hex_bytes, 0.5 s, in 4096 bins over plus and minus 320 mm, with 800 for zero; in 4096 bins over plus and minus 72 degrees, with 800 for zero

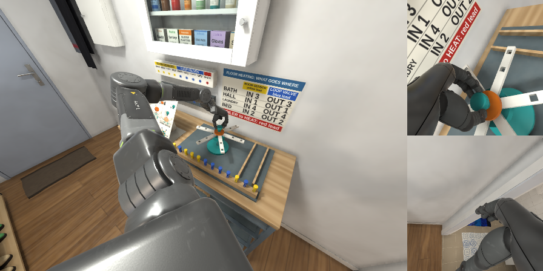R 573 28 -12, -1 100 0, 90 1 43, 96, tips 15 -12 123, 21 106 124, 4 106 125, -13 107 122, -28 104 102. L 91 461 618, -1 100 1, -93 0 -36, 26, tips 15 -25 124, 24 -66 126, 6 -66 125, -10 -42 56, -22 -42 51. Base. Head 65 40. Camera 637, 0 65 76, 100 0 0

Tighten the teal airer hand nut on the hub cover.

8008008008008008000008008008008008008008008008008008008008008008007FF7FE8038037F4D4CE2E7FC80F803800800800800800800800800800800800800800800800800800
